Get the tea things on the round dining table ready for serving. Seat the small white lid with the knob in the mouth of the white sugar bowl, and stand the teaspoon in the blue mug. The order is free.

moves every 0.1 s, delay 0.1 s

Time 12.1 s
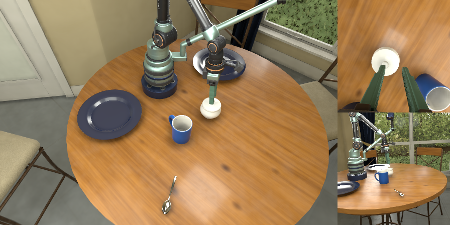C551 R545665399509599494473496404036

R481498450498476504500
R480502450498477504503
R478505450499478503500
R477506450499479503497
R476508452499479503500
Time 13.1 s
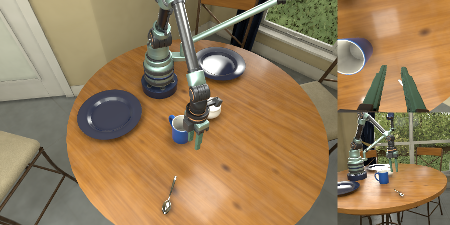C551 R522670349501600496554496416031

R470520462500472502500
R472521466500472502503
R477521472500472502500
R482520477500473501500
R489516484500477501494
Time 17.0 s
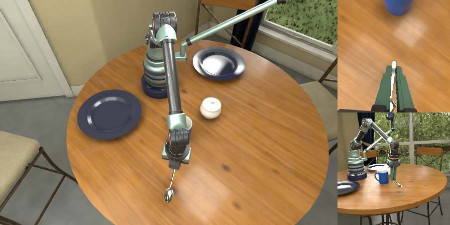C551 R507676335496598517598507482008

R503463543522490501500
R503465544522491501500
R503466544522491501500
R503466545521491500500
R502466546522490500500
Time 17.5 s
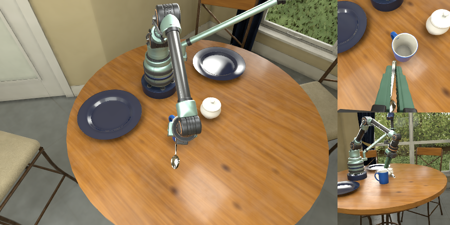C551 R508658357488585552599512503008

R501467548523490500500
R501469549524490500500
R501474546524490500500
R502481542524490500500
R502491533521492500500
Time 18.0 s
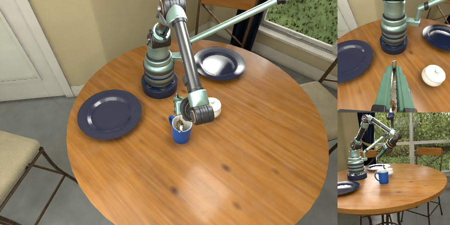C551 R509642381476558578597506525008

R501498522516494500500
R500501511
R500501503503499500500
hold
hold
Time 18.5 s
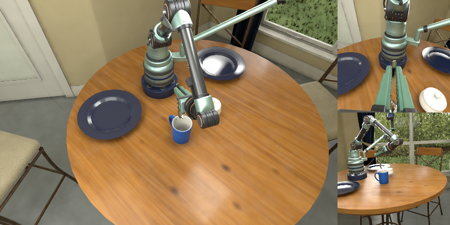C551 R510641389470542586594501533008

R500509499
R501519497
R501526494
R501530492499500499500
R500533492
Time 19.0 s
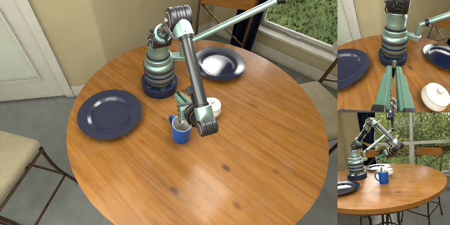C551 R510649387470542586594501533008

R501533493
R501530495500500500500
R502526496
R501519497
R501512497499500500500
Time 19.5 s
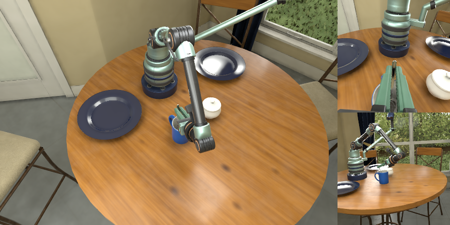C551 R511665384470542586595500533008

R501506498
hold
R500500500
hold
R500500500500500500516
hold
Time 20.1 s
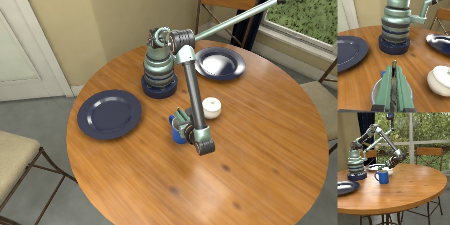C551 R511667384471542586595500532008

hold
hold
R500498499
R502490492
R503481484
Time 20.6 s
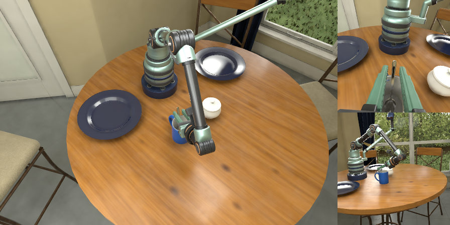C551 R511666383471542586595500532024

R505475481499500500500
R506472481498500500540
R506469482495500499540
R505468485493500498540
R504472488493500497532
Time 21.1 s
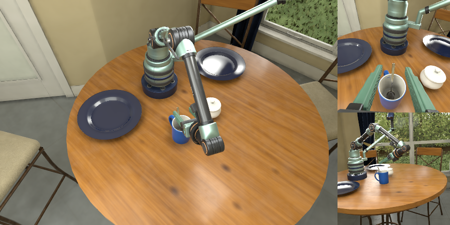C551 R514652373472547583595501532062

R503478490494500498500
R502488494497500499500
hold
R500500500
hold
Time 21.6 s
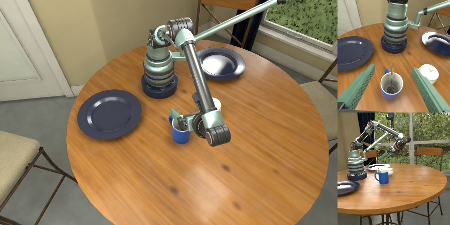C551 R515644370473554580595500532080

hold
hold
hold
hold
hold
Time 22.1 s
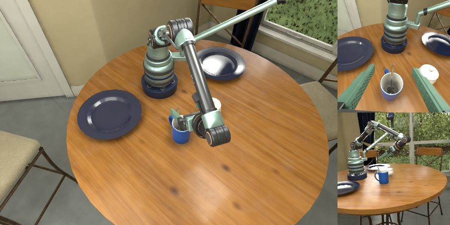C551 R515644370473554580595500532080

hold
hold
hold
hold
hold
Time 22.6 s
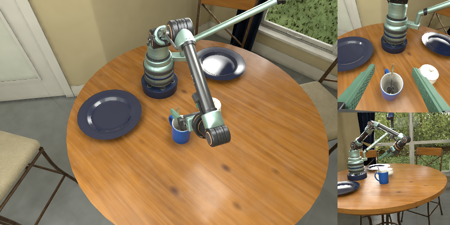C551 R515644370473554580595500532080

done
